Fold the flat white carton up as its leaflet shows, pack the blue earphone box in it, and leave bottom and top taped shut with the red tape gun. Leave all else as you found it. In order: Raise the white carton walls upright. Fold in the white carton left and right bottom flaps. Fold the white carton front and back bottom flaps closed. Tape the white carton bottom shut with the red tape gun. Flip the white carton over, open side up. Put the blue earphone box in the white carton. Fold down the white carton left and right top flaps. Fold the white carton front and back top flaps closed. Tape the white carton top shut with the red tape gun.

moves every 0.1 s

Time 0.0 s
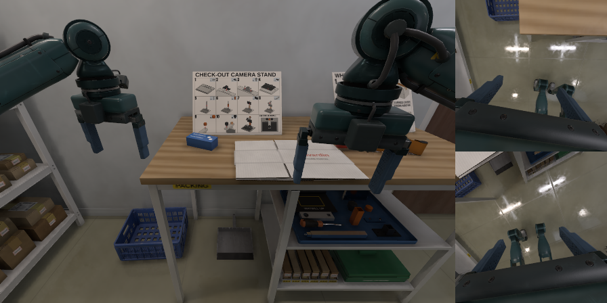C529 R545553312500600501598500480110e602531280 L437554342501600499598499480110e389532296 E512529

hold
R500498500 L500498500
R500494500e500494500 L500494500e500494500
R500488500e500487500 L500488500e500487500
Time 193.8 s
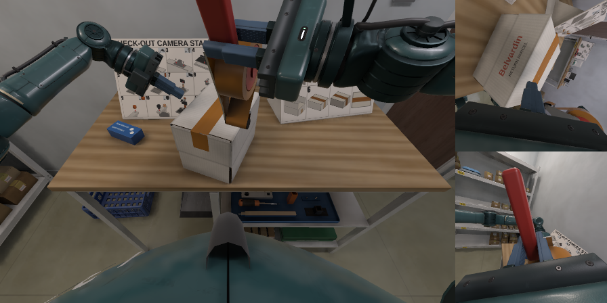C549 R494522322407501538533452581022e616519279 L466573364581559496559419504000e397553296 E500548

R530496517497500498500 L491499496491497497500
R526502519497500493500 L491499496491497498500
R523506519496500489500 L492499497491496498500
R523508521496501487500 L492500496490496497500
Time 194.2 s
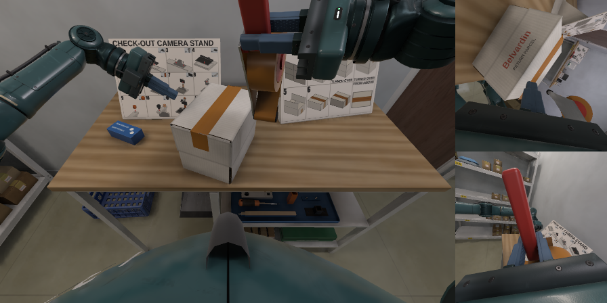C549 R506524330408514537527454585022e620512269 L463573362583555493555419519000e396553295 E500548

R522510523496501487500e492473489 L492500496490496497500
R521512525495501487500 L493500496490496498500
R521515525495501487500 L494500496490496498500
R521516524496501487500e489487505 L494499496491496497500
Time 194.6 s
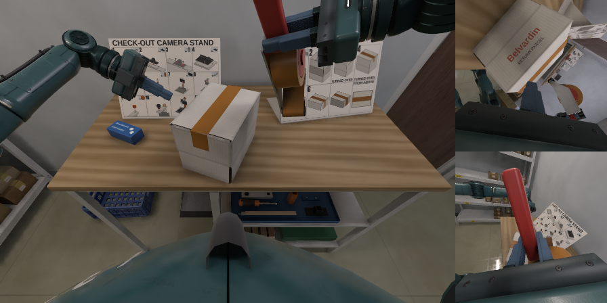C549 R515530341413535536519456588022e616501266 L460572360586550490550421535000e395554294 E500548

R521519524496501487500e491495509 L494499497491496497500
R520521524495500487500e491498513 L495499497490496497500e496499498
R520521523495500487500e491501514 L496500497490496497500
R520520521496501487500e492502514 L497500498491496498500
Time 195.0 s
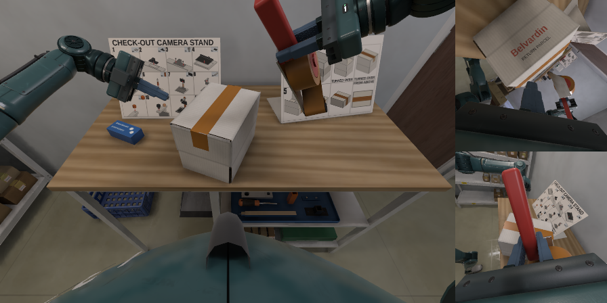C549 R525539352422554532511461591022e612500271 L458572359589545489544425549000e393554293 E500548

R521519520496501487500e492504515 L498500497490496498500
R520519518495500487500e492506516 L498500497490496497500
R520520517495501487500e492507516 L498501497490496497500
R520519515496501487500e493507515 L498502498491496497500
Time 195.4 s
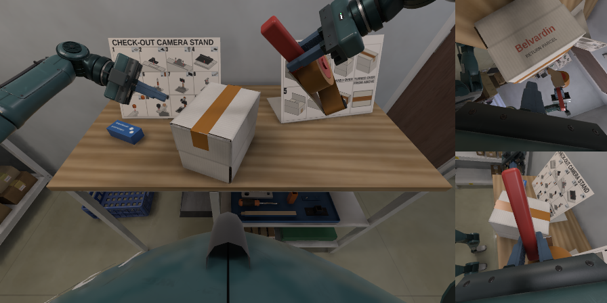C549 R534548360435570528505467594022e609502277 L457572358591539488538432563000e392555292 E500548

R521519514496500486500e493509516 L498503497491496498500
R521520513495500487500 L499503497490496498500
R522521513495501487500e488504515 L499505498490496497500
R522521512495501487500e490507515 L498506498491496497500
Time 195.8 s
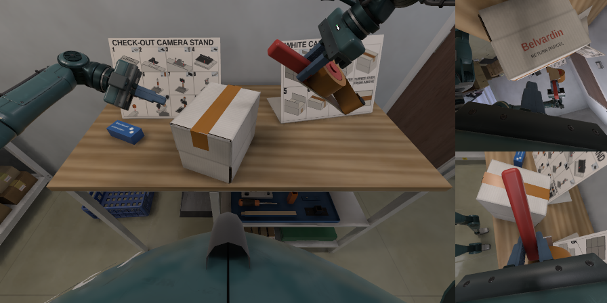C549 R543558366450584522500475597022e605506284 L456574357593534488531441574000e391557290 E500548

R522522511495500486500 L498506498491496498500
R522523509495500486500e488506515 L499506498490496497500
R522524510496501486500 L498508498490496497500
R520525510496501487500e487510515 L498508498491496498500
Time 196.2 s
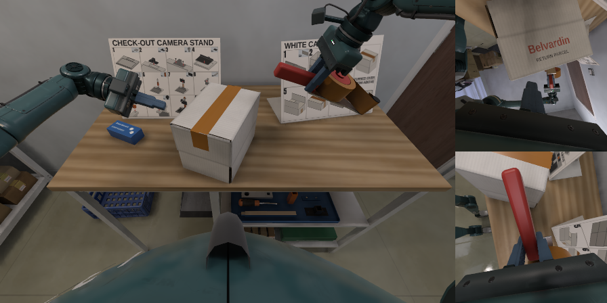C549 R553569370468593515496483598022e600509290 L456577356595528490524451584000e391560289 E500548

R518525508495500487500 L499509498491496498500
R515525506495500487500e485512516 L499510498490496497500
R513525506496500486500 L498510498490496497500e501511495
R511528505496500488500 L498511498490496497500
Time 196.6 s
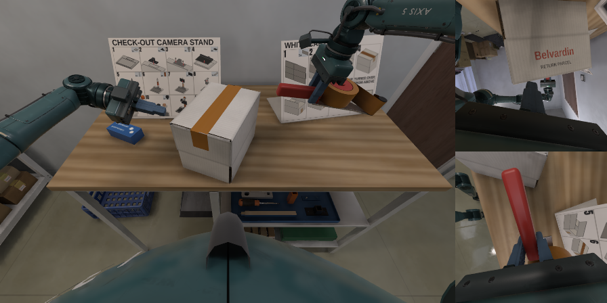C549 R560582373486599507494492600022e594514297 L455581355597523492517464592000e390564287 E500548

R509528504497501491500 L500510499491496497500
R508532503498501492500e492522511 L500510499491496498500e502513495
R507534502498500493500 L500510498490496498500
R505536501498500494500 L500512498490496497500
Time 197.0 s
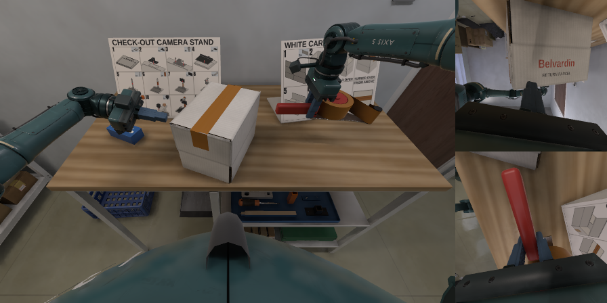C549 R563597374496600502494498600022e590522302 L455586354598518495509478597000e390568284 E500548

R504536502499500495500 L499513499491496497500
R503536501500500496500 L499513499491496498500e504513495
R502536501 L500513499490496498500
R500534501 L501513499491496497500
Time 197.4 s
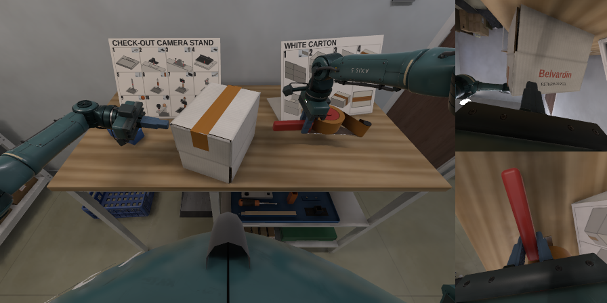C549 R564614375500600501494499600022e586531305 L455592354599514499503492600000e392573282 E500548

R499532500 L501513499492496497500e504513495
R499523501 L500509500494497498500
R500513501 L500506500496498499500
R500505500
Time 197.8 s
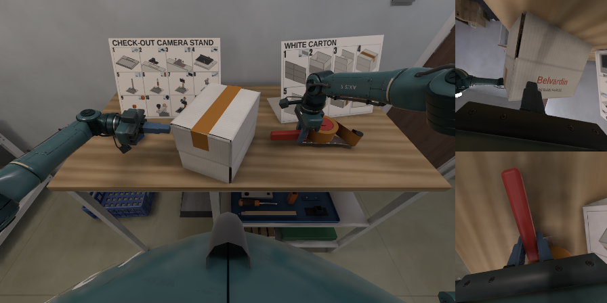C549 R563623375499600501494499600022e584538306 L456595354599511501499500600000e393577281 E500548

L500501500499500500500
hold
R501498500
hold
R501498500500500498500
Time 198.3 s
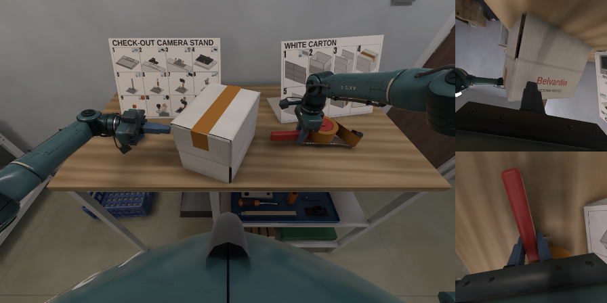C549 R564624375500600501494499600022e584538306 L456595354599511501499501600000e393577281 E500548

L500499499
R500498500500500499500 L500499498
hold
R500499500
hold
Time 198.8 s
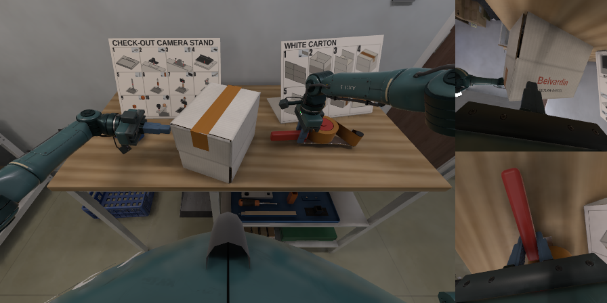C549 R564624375500600501494499600022e584539306 L456595354599511501499501600000e393577280 E500548

hold
R499500500500501499500
R499502499
R499505498500502499500
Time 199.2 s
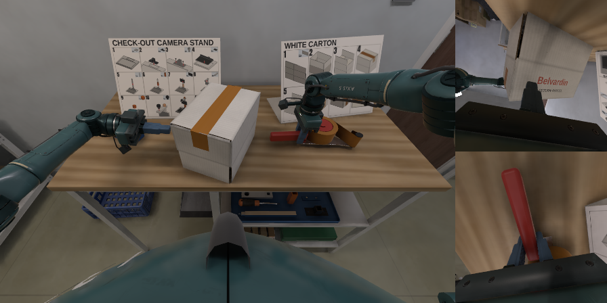C549 R563625375500600500495500600022e583539307 L456595354599511501499501600000e393577280 E500548

R500506498500503499500
R500505498
R500503499500501500500
R500501500
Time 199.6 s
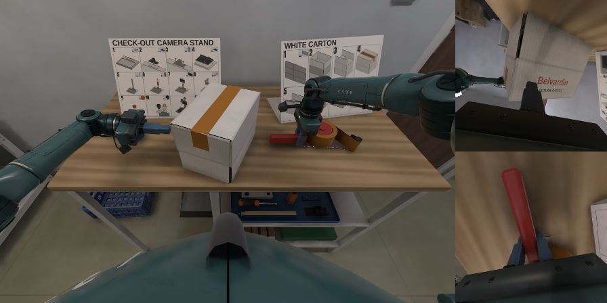C549 R563627374499600500498500600022e583540307 L456595354599511501499501600000e393577281 E500548

R500501500
R500501500500500499500
hold
R500502500500500500534 L500500500500500500540
L500500500500500500540
L500500500500500500540
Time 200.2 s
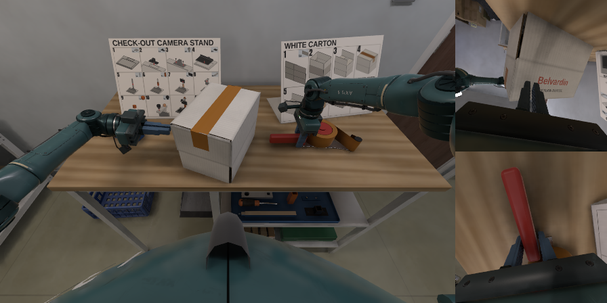C549 R563627374499600500498500600030e583541307 L456595354599511501499501600006e393577281 E500548

L500500500500500500540
L500500500500500500540
L500500500500500500540
L500499500500500500540
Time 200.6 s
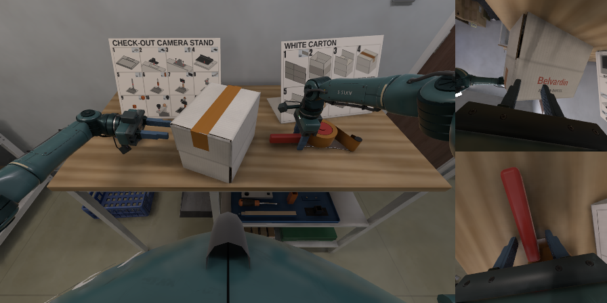C549 R563627374499600500498500600056e583541307 L456595354599511501499501600046e393577281 E500548

L500499500500500500540
L500500500500500500535
hold
hold
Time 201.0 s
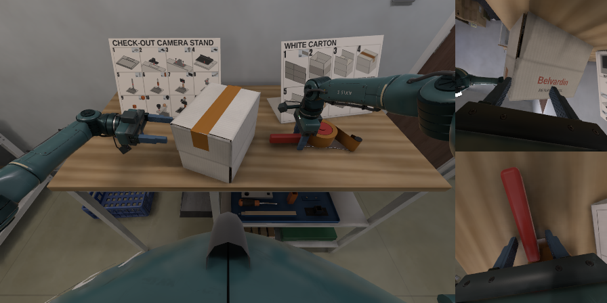C549 R563627374499600500498500600056e583541307 L456595354599511501499501600082e393577281 E500548

hold
hold
hold
R500494499500500500534
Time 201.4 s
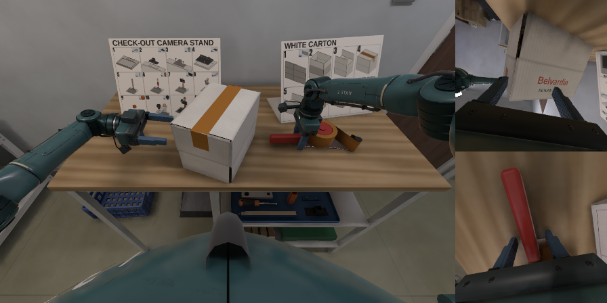C549 R563627374499600500498500600056e583541307 L456595354599511501499501600090e393577281 E500548

R500486499
R500476500
R499469500
R498469500499500503500
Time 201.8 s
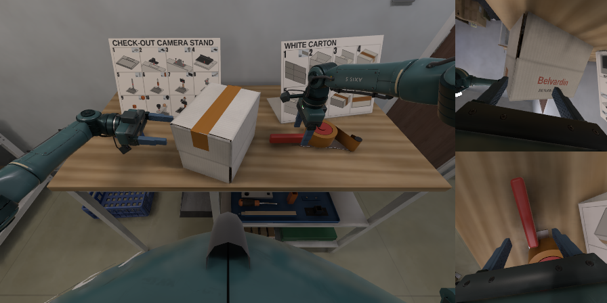C549 R563616374499600500498500600087e585535306 L456595354599511501499501600090e393577281 E500548

R497474499499500507500
R495479497500500510500
R492481495500500512500
R490482492500501513500
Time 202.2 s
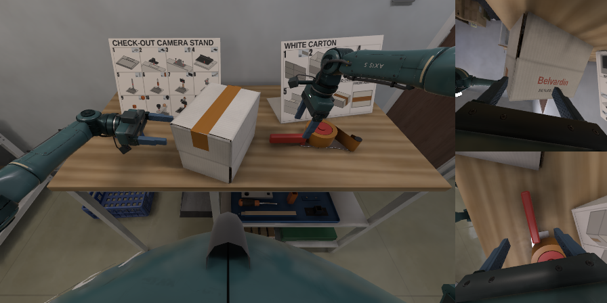C549 R560606372483599500498500600090e591531303 L456595354599511501499501600090e393577281 E500548

R488482489500501514500
R487484488500500514500
R486486487500500514500
R486488487499500514500
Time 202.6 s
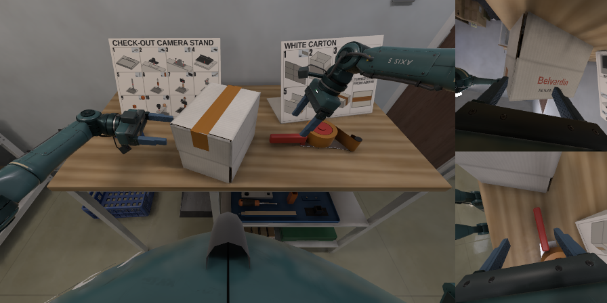C549 R554599367463593500499500600090e600530297 L456595354599511501499501600090e393577281 E500548

R486490487499500513500
R486493487500500513500
R487495487500500514500
R488496488500500514500
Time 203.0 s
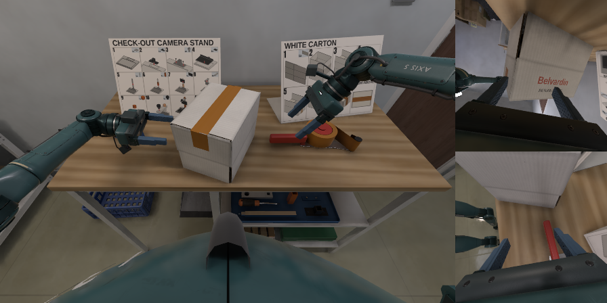C549 R549597362447585500499500600090e607533293 L456595354599511501499501600090e393577281 E500548

R487497488500500514500
R487498488500500514500
R488498488499500513500
R488498488500500513500
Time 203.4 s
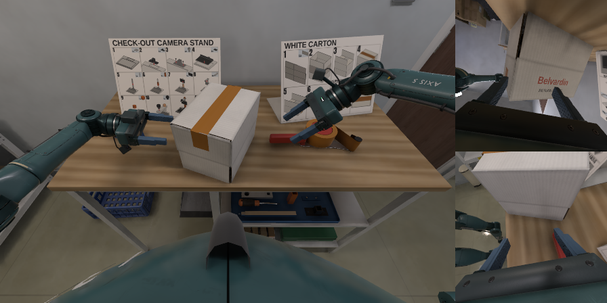C549 R542595356429570499499500600090e611538288 L456595354599511501499501600090e393577281 E500548

R488498487500500514500
R488499487500500514500
R489499487500500514500
R488500487500500513500
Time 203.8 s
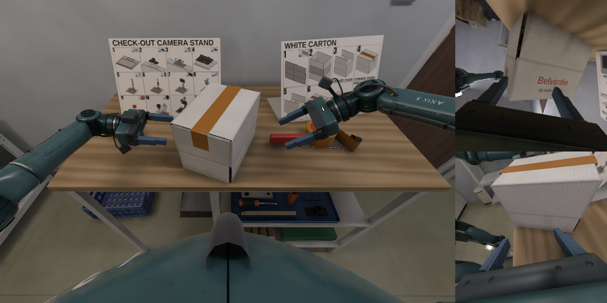C549 R537595350416554500499500600090e615544284 L456595354599511501499501600090e393577281 E500548

R488500487500500513500
R488500487500500514500
R489501486500500514500
R489502486500500513500
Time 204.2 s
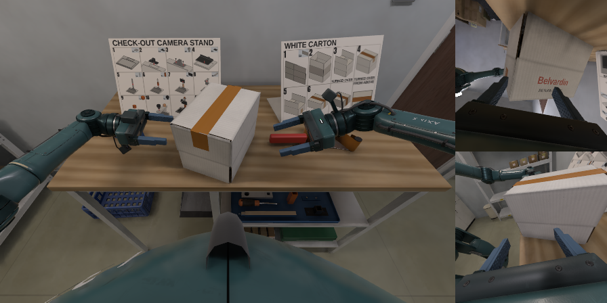C549 R532595344406535500500499600090e617551280 L456595354599511501499501600090e393577281 E500548

R488503486500500513500
R489504487499500513500
R489505487499500513500
R491504490500500510500
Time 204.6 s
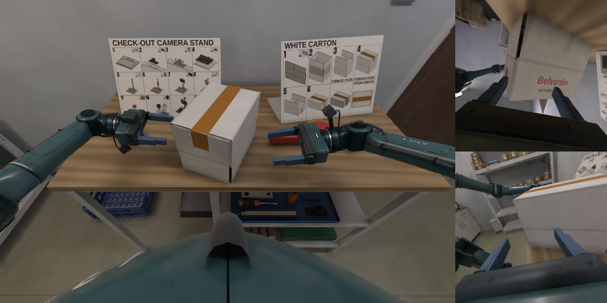C549 R527597338401517500500500600090e618558277 L456595354599511501499501600090e393577281 E500548

R495503493500500506500
R498501497
R499501499
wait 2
B501500500
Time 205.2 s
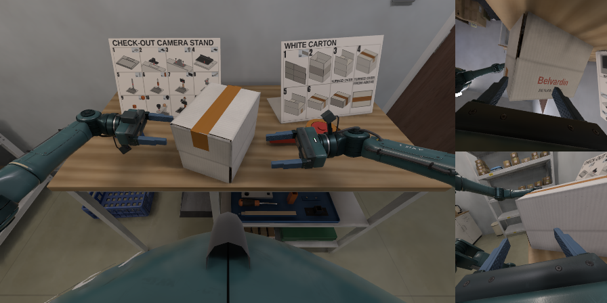C549 R526597337401513500500500600090e617561276 L456595354599511501499501600090e393577281 E500548

B510500500
B524500500
B537500500
R500502502 L500502503 B543500500
